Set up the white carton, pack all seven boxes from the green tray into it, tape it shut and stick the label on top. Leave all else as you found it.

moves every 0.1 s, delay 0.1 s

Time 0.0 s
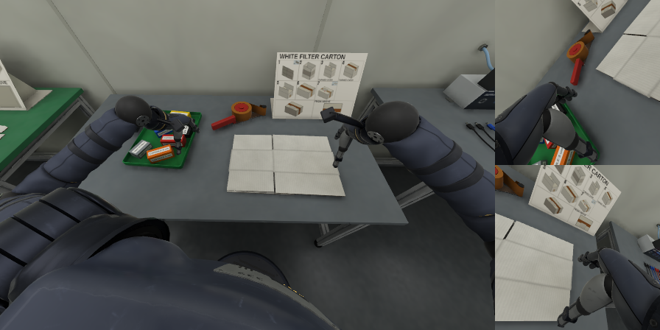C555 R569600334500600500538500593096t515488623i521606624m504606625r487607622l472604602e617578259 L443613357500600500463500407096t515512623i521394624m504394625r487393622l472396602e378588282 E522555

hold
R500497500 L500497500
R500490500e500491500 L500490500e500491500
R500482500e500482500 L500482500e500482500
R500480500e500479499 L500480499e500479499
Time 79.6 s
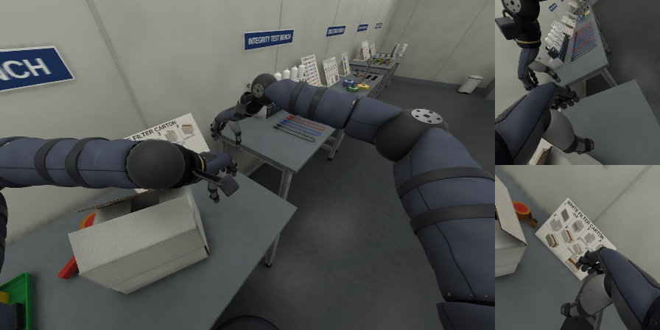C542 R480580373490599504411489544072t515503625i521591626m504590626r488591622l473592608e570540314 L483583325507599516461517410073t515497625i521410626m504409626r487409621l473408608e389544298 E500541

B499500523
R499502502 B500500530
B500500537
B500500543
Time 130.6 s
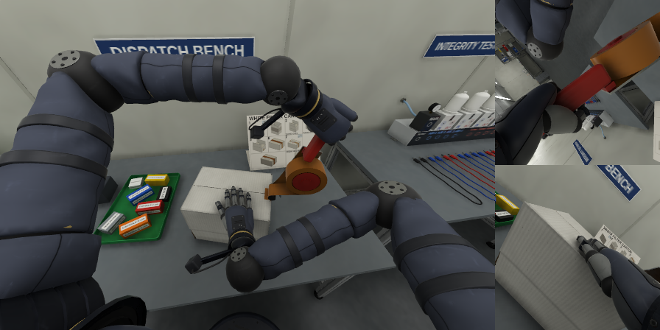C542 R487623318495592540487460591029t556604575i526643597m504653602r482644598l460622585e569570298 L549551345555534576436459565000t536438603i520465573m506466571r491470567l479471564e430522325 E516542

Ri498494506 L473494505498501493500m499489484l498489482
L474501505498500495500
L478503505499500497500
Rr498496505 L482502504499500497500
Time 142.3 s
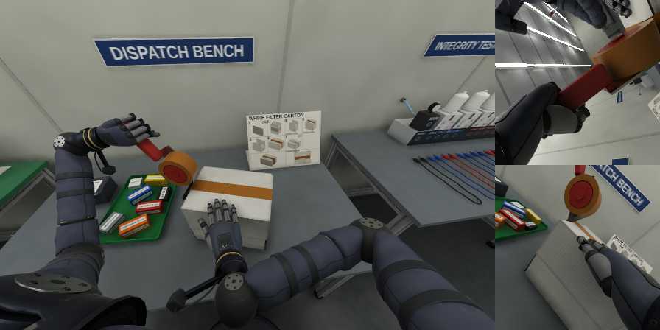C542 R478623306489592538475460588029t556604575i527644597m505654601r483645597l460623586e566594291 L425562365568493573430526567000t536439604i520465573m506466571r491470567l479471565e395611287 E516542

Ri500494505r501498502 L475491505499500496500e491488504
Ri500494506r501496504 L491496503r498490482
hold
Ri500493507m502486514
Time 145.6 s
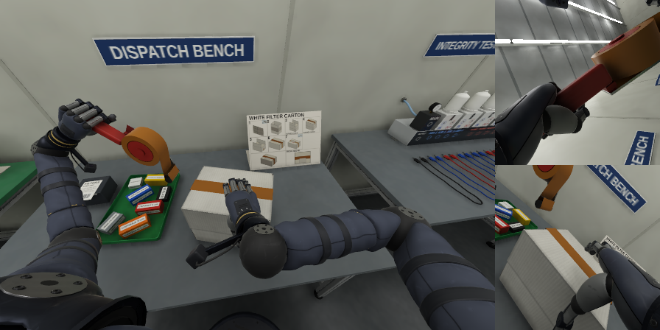C542 R489605314491594533474466590096t519466610i522630607m504631608r488631604l469625584e578584292 L399551369561473574445552565000t536438604i519465573m506466571r491470567l479471565e394605292 E516542

Rt496497496
R505495503t498503503i500495504m500495504r500495504l501497504 L505500499496499498500l498489481
R517481512497500499500t499503503i499498502m500499501 L521502497490498498500
R527469520494501499500t500500499m500500501r500499501l500500501 L536504495484497498500
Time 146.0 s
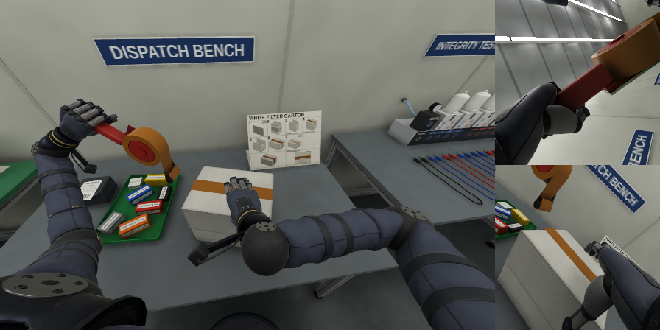C542 R493601317492595531474468591096t515466609i521627609m504628610r488627607l470623586e582582291 L403552369560478577444557560000t536438604i519465573m506466571r491470567l479471565e396609289 E516542

R532464523494501499500t500501501i500499501m500499501r500499501l500499501e526474497 L543505494482496497500i502490482e508524471
R532463524494501498500t500509505i500494503m500496502e525472496 L542505494483495497500e505520471
R531463524494501498500t500502503i500498502m500497502e521474495 L541506494483496497500l499489481e503515473
R530463524494500499500t500503502i500497502m500498501l500501499 L540506494482496497500e499510474
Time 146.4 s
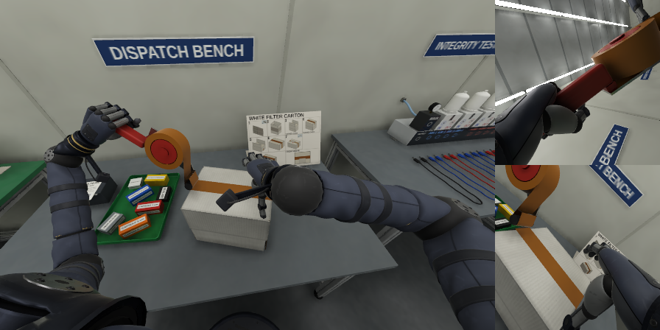C542 R506585327494597522475478594096t515471612i521624611m504625612r488626608l471620589e592571290 L421556367554498584442571539000t536438604i520465573m506466571r491470567l479471565e398617277 E516542

R530463524494501499500t500495497i500502499m500501500 L540506495482496497500m498489485e494505476
R531463524494501498500t500498499i500501499m500501500 L541506495482496497500e488499478
R531464524494501498500 L541506495482496497500l498489481e481491480
R531464524494501498500 L540507496482496497500e473480484
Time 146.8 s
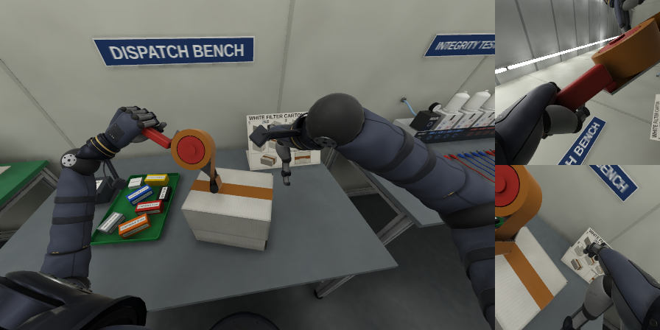C542 R520569338497599512475488596096t515468611i521625611m504626612r488626608l470621588e597560288 L439560365549519585442580515000t536438604i520465573m505466571r491470567l479470565e392617268 E516542

R531464524494501498500 L539508497482495497500i501490481m499489485e464466489
R528466522495501498500 L536507498483495497500e456449495
R521474516497501499500 L528506498487497497500e461445501
R515482511498500499500 L521504498491499497500e476458506
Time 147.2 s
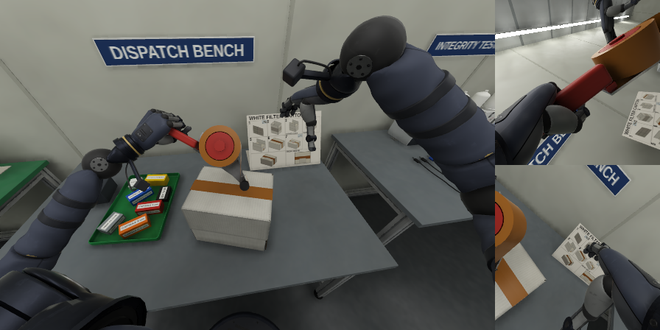C542 R532555347499600504476496597096t515468611i521625611m504626612r488626608l470621588e598550288 L454564364544538582443582493000t536438604i520465573m505466571r491470567l479471565e375597265 E516542

R513485510498500499500 L518503499492499497500e497490511
R513485510497501499500 L517503500492498498500
R510488508 L522505500489497498500
R505495504 L532508501485497497500
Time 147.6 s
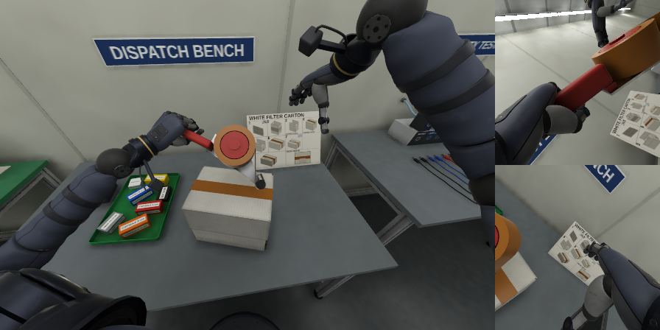C542 R537549351500600500477500597096t515468611i521625611m504626612r488626608l470621588e597546288 L463567363542547578444581481000t536438604i520465573m505466571r491470567l479471565e381602272 E516542

R502499500 L539509501482496496500
R501500499 L541510501482496496500m500489485
L541511501482496497500e548520536
L540511501482496497500
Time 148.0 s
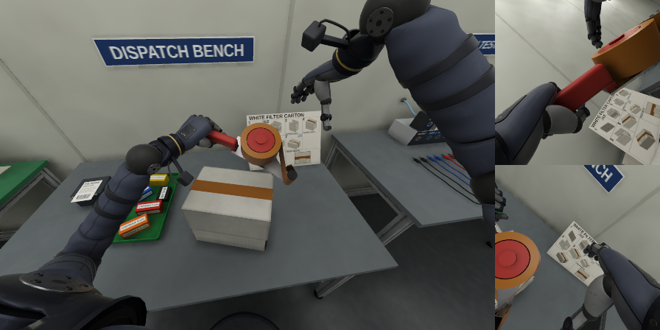C542 R538548351500600500477500597096t515468611i521625611m504626612r488626608l470621588e597546288 L480573364539564566448574458000t536438604i520465573m506466571r491470567l479471565e401614288 E516542

L540511501482496497500
L541512502482495497500
L541512502482495497500
L540512502482496496500l498490481
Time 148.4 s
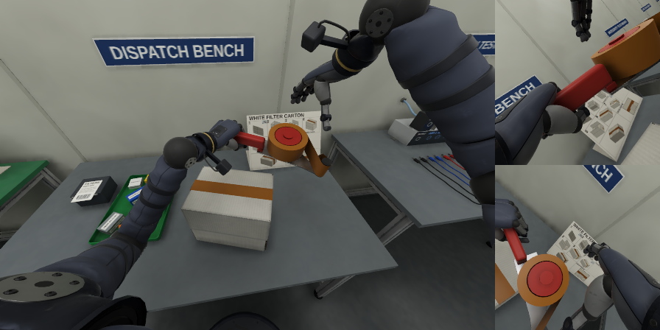C542 R538548351500600500477500597096t515468611i521625611m504626612r488626608l470621588e597546288 L499580364536579550454561436000t536438604i520465573m506466571r491470567l479471565e422616301 E516542

L531508501486497497500
L514503499
L501499499498500498500m499489484
hold
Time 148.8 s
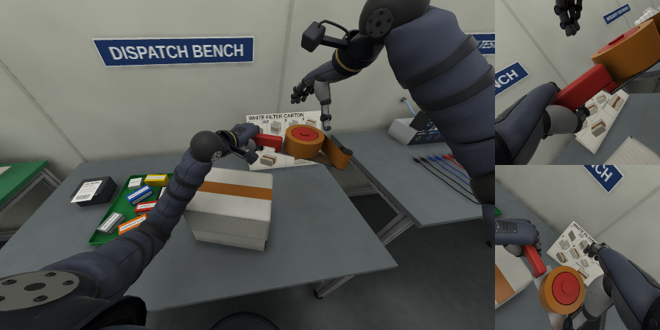C542 R538548351500600500477500597096t515468611i521625611m504626612r488626608l470621588e596546288 L507583364535584541456553428000t536438604i520465573m506466571r491470567l479471565e431616305 E516542

hold
hold
R502520501 L501499499500500498500l498489480
R502539502501499500500
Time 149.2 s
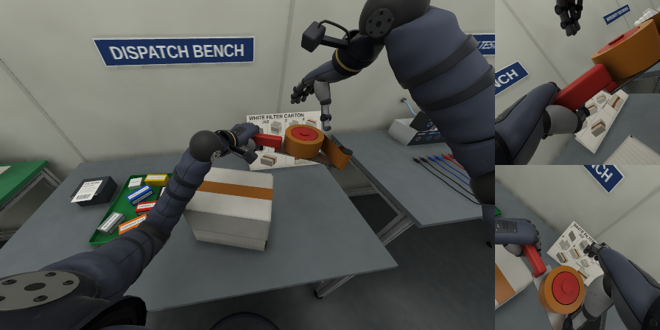C542 R538552351500600500477500597096t515468611i521625611m504626612r488626608l470621588e597548288 L507583365536584541456554428000t536438604i520465573m505466571r491470567l479471565e431616305 E516542

R502541501
R501533500 Lr499491481
R500523500
R499515499
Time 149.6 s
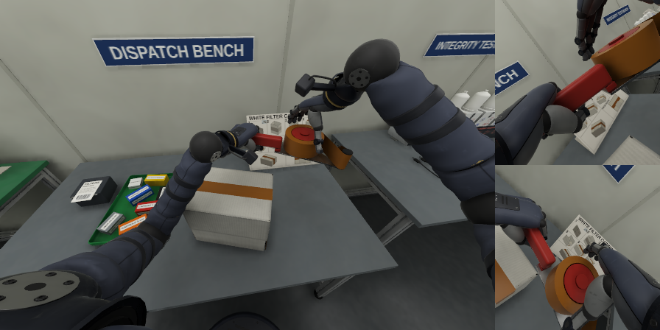C542 R538567352500600501476499597096t515468611i521625611m504626612r488626608l470621588e601558286 L507583364536584541456554428000t536438604i520465573m505466571r491470567l479471565e431616305 E516542

R499507499 L499498499
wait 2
R500500499 Lr498491481
Rt500503503i500497503m500496504r500496503l501496504 Li501490481
Rt500505503i500496503m500495504r500496504l501495505 Ll499489480
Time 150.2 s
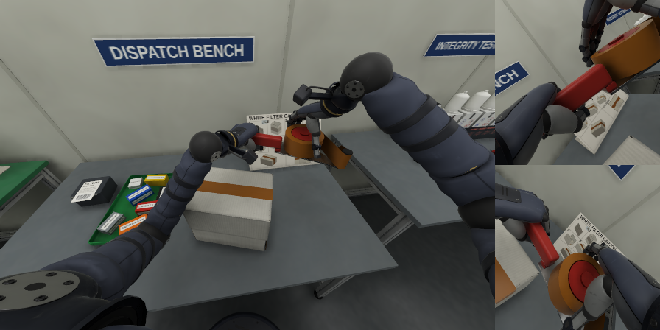C542 R538569352500600501476499597096t515468611i521625611m504626612r488626608l470621588e601559285 L507583364536584541456554428000t536438604i520465573m505466571r491470567l479471565e431616305 E516542

Rt500505503i500496504m500494504r500496504
Ri500496504m500494504r500495504l501496503
Ri500495504m500495504r500494504l501496503 Ll498489480
Rt500501501i500493505m500495504r500494504l500497503
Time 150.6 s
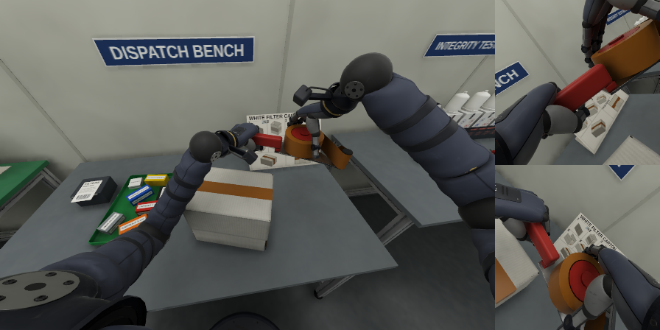C542 R538569352500600501476499597096t515474615i521620616m504619618r488620614l472615594e601559285 L507583364536584541456554428000t536438604i519465573m505466571r491470567l479471565e431616305 E516542

Rt500502501i500492504m500494503r500494503l500496504
Rt500503502i500498500m500494503r500495503l500496504
Rt500504502m500494503r500495503l500495503
Rt500504503i500502499m500496503r500496503l500494504
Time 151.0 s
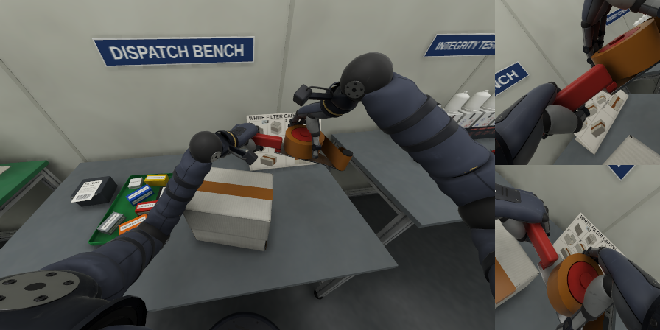C542 R538569352500600501476499597096t515477617i521615618m504611622r488612618l472610598e601559285 L507583364536584541456554428000t536438604i519465573m505466571r491470567l479471565e431616305 E516542

Rt500504502i500502499m500495502r500495503
Rt500504502m500500499r500495502l500496503
Rt500506503m500501499r500494501 Lm500490483
Rr500499500l500497502
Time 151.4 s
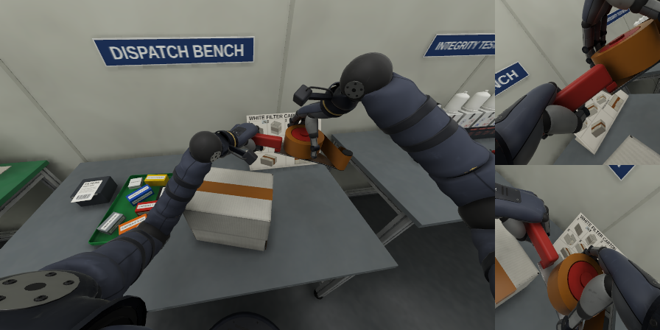C542 R538569352500600501476499597096t515482620i521617617m504610623r488607621l472604602e601559285 L507583364536584541456554428000t536438604i519465573m505466571r491470567l479471565e431616305 E516542

Rt500504502r500501500
Rt500504501i500498501m500499500r500503499l500503498
Rt501515503i500493503m500495501r500500499
Rt501526504i500487505m500491502r500497501 Lr498491482
